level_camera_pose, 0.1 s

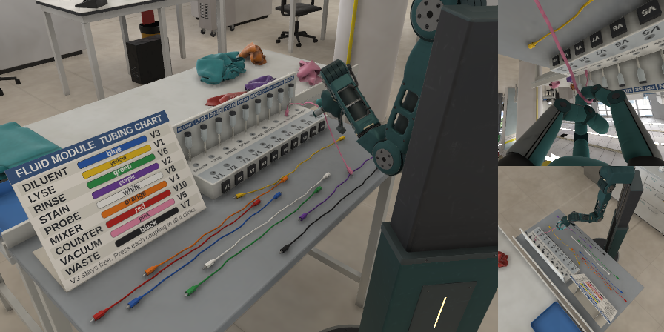R 233 562 1212, -24 62 74, -87 -48 11, 11, tips 0 29 105, 8 5 150, -3 2 147. Base. Camera 1625, 0 54 84, 100 0 0
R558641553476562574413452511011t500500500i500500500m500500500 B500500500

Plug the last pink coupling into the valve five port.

R568636562480565573409460511000i490494494m505497497
